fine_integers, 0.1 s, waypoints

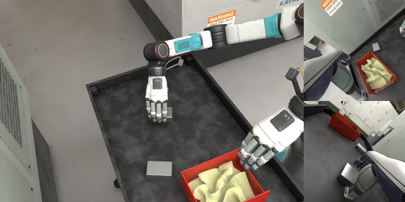R 625 -207 875, 5 12 -99, 39 91 14, 72, tips 15 4 122, 21 91 122, 4 91 123, -13 92 119, -28 91 104. L 511 164 1082, 0 0 -100, -100 0 0, 93, tips 15 10 122, 21 -103 119, 4 -105 123, -13 -106 119, -28 -102 98. Camera 853 438 1698, -19 -64 -74, -93 36 -8
62481,-20693,87549,6230,30429,2074,7205,1511,366,12237,2108,9050,12239,378,9093,12310,-1279,9151,11926,-2808,9116,10351,51107,16419,108187,22210,-22211,-7,9310,1504,974,12202,2122,-10341,11905,400,-10495,12289,-1251,-10559,11938,-2833,-10153,9840

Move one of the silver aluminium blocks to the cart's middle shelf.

62419,-20708,86690,6241,30418,2208,7100,1521,389,12242,2106,8803,12288,377,9071,12310,-1282,9053,11925,-2797,9118,10344,51104,16453,108190,22210,-22221,2,9310,1504,974,12202,2122,-10341,11905,400,-10495,12289,-1251,-10559,11938,-2833,-10153,9840
